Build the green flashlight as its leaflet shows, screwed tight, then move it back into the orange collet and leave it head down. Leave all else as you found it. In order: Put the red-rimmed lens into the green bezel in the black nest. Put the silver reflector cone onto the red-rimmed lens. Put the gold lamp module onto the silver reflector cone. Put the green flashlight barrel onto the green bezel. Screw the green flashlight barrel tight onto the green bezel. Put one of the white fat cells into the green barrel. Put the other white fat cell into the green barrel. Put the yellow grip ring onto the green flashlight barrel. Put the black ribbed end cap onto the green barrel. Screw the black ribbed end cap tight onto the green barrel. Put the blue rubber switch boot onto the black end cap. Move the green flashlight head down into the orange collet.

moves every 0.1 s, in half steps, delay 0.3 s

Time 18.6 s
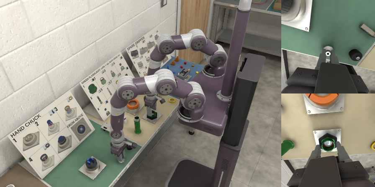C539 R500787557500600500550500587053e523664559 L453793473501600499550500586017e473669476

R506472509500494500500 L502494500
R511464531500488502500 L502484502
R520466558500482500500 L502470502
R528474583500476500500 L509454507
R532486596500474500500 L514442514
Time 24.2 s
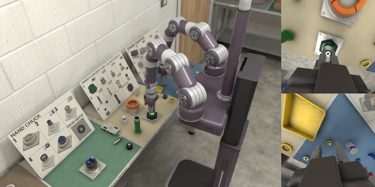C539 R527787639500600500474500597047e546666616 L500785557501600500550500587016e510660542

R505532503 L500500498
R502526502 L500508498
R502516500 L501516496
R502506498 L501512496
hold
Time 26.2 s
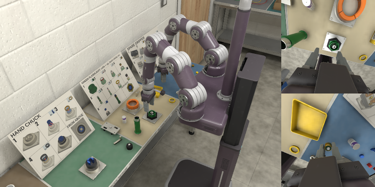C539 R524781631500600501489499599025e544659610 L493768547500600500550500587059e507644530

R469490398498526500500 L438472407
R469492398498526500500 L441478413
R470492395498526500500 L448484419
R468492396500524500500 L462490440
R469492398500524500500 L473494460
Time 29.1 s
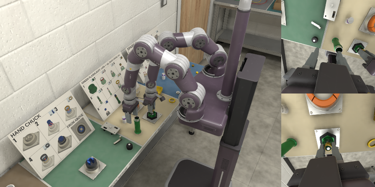C539 R500783557500600500550500587025e524660559 L471757515500600499550500587059e495636505

R504508499
R502508500
R502508500
R502506502
R502504502
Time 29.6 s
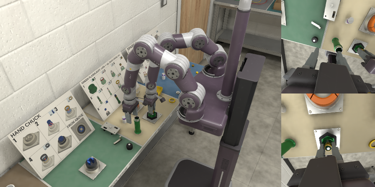C539 R500785557500600500550500587025e524663558 L471757515500600499550500587059e495636505

R502504500
hold
hold
hold
R504498501500500500517
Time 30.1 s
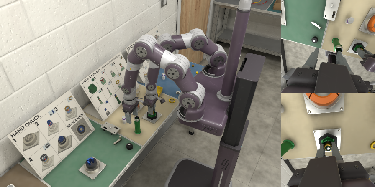C539 R500787557500600500550500587025e523664558 L471757515500600499550500587059e495636505

hold
hold
R502488502 L508498509
R502472502500500500506 L516498522502500502500
R505460517 L522500535
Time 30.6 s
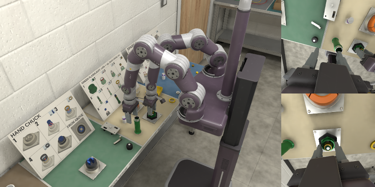C539 R500787557500600500550500587042e523664558 L471757515500600499550500587059e495636505

R513458542 L527508542
R520466570 L522516537
R525476589 L513522520
R529486599500500500500 L505518505
R529492601 L502508500500500500500
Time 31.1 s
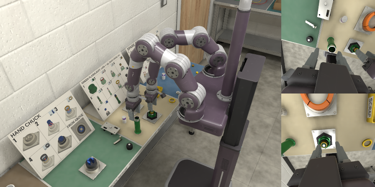C539 R502779563500600500550500587048e526657562 L475759523500600500550500587059e497636509

R529492603
R529494603
R529494603
R527494603
R528494605 L502500500
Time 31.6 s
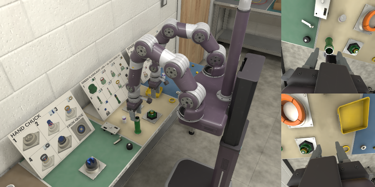C539 R510776593500600499550501587048e532653584 L476762524500600500550500587059e496639512

R528494605
R527494603
R527494603502500500500
R530494605
R528494605
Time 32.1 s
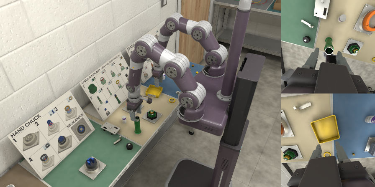C539 R516774617500600499550501587048e539653599 L476762524500600500550500587059e496639512

R528496605502500500500
R528498605
R526508593
R521522576
R514530550
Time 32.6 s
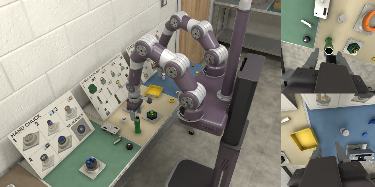C539 R524773645500600499550501587048e548657614 L476762524500600500550500587059e496639512

R506532523 L500498498
R501522506
R500510500
hold
hold
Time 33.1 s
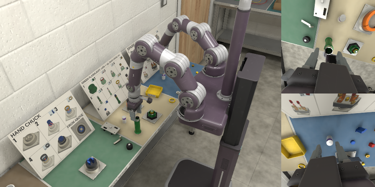C539 R528780659500600499550500587048e552667623 L476762524500600500550500587059e496639512

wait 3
R499496496 L501500496
hold
L499498496
hold
hold
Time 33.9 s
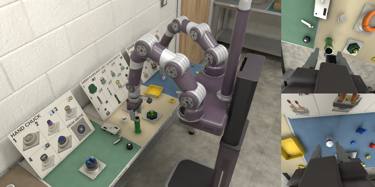C539 R528781660500600500550500587048e551669623 L476762524500600500550500587059e496639512

R502498498 L502502498
L504514499
L505530503
L502540502
L502544500
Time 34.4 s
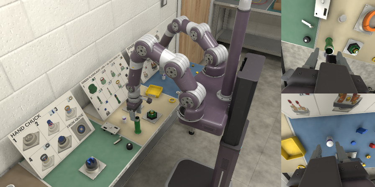C539 R528780659500600500550500587048e551668623 L476762524500600500550500587059e496639512

L502536498
L502522498500500500470
L502510498
hold
hold
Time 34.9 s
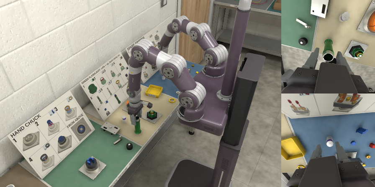C539 R528781659500600500550500587048e551668623 L476772525500600500550500587059e492648515

L502498498502498500500
L500482498502492500492
L502464500500480500500
L507448507500446500500
L515440518500414500500
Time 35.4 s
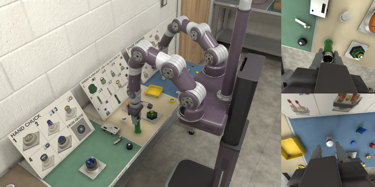C539 R528781659500600500550500587048e551668623 L476773525500600500550500587036e491649516

L528448532500398500500
L536460545498394500500
L541472554500392500500
L542478556500392500500
L544482556502392498500
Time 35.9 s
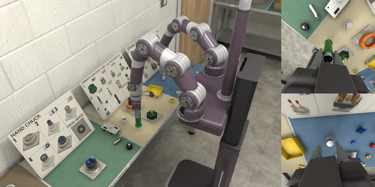C539 R528780659500600500550500587048e551668623 L480760530499600500485500599036e501637516

L544482556502392500500
L544482558500392500500
L544486558500394500500
L543494554502400500500
L538502548502416500500
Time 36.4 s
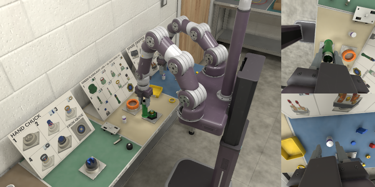C539 R528781659500600500550500587048e551668623 L490755544500600500413500550036e510635522

L523514531500450500500
L510522512500482500500
L504516501
L502504498502500500500
hold
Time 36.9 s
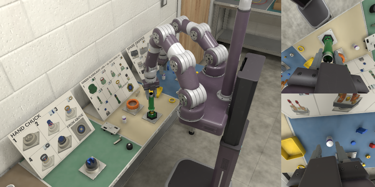C539 R528781659500600500550500587048e551668623 L500755557500600499403500474036e517636530

L502498498
hold
hold
hold
L499500496
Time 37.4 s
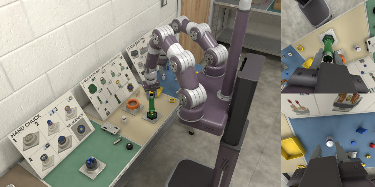C539 R528780659500600500550500587048e551668623 L500757557500600500404500473036e516638531

L499506496
L501510496
L502510498
L502510498
L500510498
L499508496
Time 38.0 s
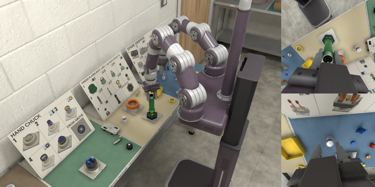C539 R528780659500600500550500587048e551668623 L500759557500600500404500473036e516639531

L501508496
L502510498
L502510498
L502508498
L500506498
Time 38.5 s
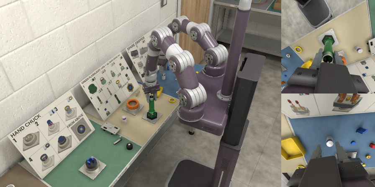C539 R528781659500600500550500587048e551668623 L500762557500600500404500473036e515641533

L500504498
L500502498
L501502496
L501504496
L500498498
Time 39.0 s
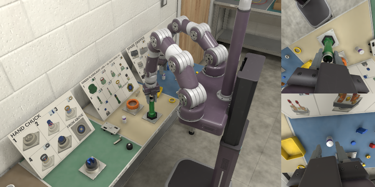C539 R528780659500600500550500587048e551668623 L500764557500600500404500473036e514643534

hold
hold
hold
hold
hold
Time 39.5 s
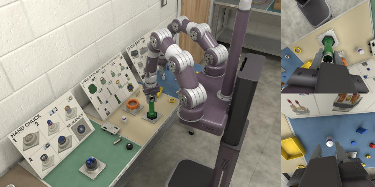C539 R528781659500600500550500587048e551668623 L500764557501600500404500473036e514643534

L501498496500548502500
L501500496500598502500
L499500496500618500500
L499500496500620500500
L499500496502620500500
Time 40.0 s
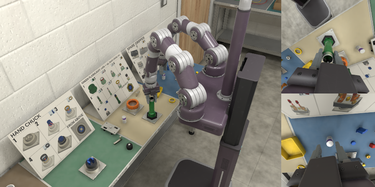C539 R528781659500600500550500587048e551668623 L500764557500600500401500485036e515643534

L500500498502620500500
L500500498500620500500
L500500498500620500500
L500500498502620500500
L500500498502620500500
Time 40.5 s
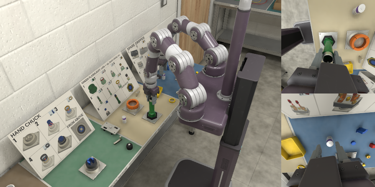C539 R528781659500600500550500587048e551668623 L500765557500600500443500582036e514643534

L500500498502620500500
L500500498500620500500
L500500498500620500500
L500500498502620500500
L500500498502620500500
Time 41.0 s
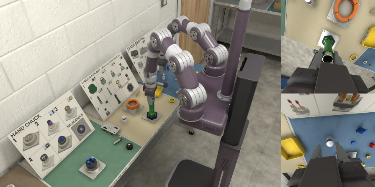C539 R528780659500600500550500587048e551668623 L500765557500600500547500588036e514643534

L500500500500622500500
L502500500500620500500
L502500498502620500500
L502500498502620500500
L502500498502620500500
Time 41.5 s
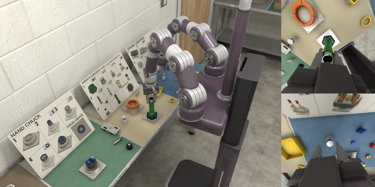C539 R528780659500600500550500587048e551668623 L500765558500600500600500497036e514644534

L502500498500620500500
L502500498500620500500
L502500498502620500500
L501500496502620500500
L501500496502620500500
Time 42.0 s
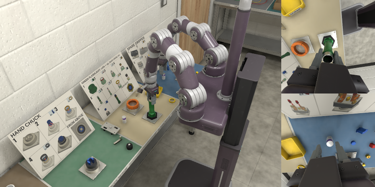C539 R528780659500600500550500587048e551668623 L500765558500600499531499405036e515644534

L499500496502612500500
L500500498500572500500
hold
hold
hold
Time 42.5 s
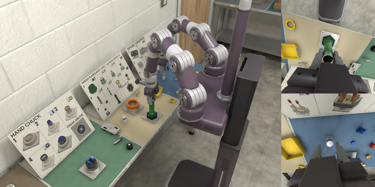C539 R528780659500600500550500587048e551668623 L500765557500600500439500421036e515644533

L500500498500450500511
L500500498500400502500
L500500498500380502500
L500498498500378500500
L500498498500378500500
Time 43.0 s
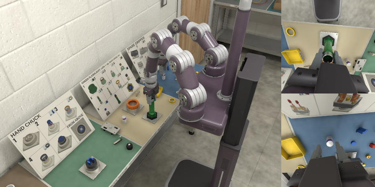C539 R528780659500600500550500587048e551668623 L500765557500600500440500420047e515644533

L500498498498378500500
L500498498498378500500
L500498498500378502500
L500498498500380502500
L501498496500380500500
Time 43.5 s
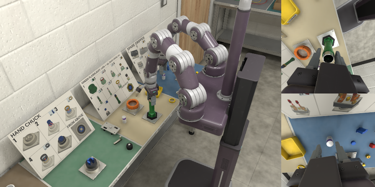C539 R528780659500600500550500587048e551668623 L500765558500600500556500417047e515644533

L501498496500378500500
L501498496500378500500
L502500498500378500500
L502500498500378500500
L502498498500378500500
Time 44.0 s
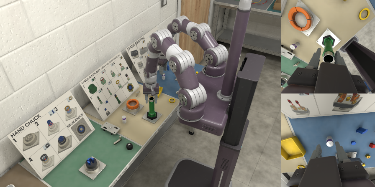C539 R528780659500600500550500587048e551668623 L500765557500600500600500503047e515644533

L501498496500380500500
L501498496500378500500
L500498498500378500500
L500498498500380500500
L502500498500380500500
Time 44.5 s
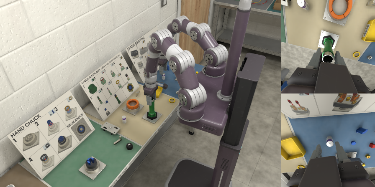C539 R528781659500600500550500587048e551668623 L500765557500600500541500591047e515644533

L502500498500378500500
L502498498500388500482
L502498498500430500500
L502498498500484500500
L500498498500544500500
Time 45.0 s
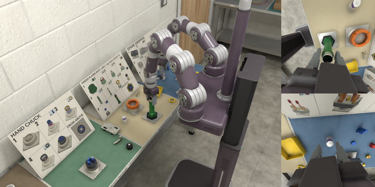C539 R528781659500600500550500587048e551668623 L500765557500600500428500569047e515644533

L499500496502590500492
L501500496502610500500
L502498498500612500500
L500498498500610500500
L500498498500610500500
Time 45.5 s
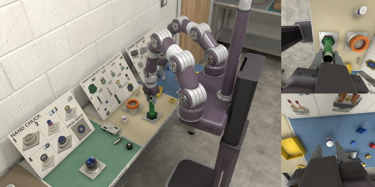C539 R528781659500600500550500587048e551668623 L500765557500600500437500578036e515644533

L500498498500612500500
L502498498500614500500
L501498496502612500500
L499498496502610500500
L500498498500612500500
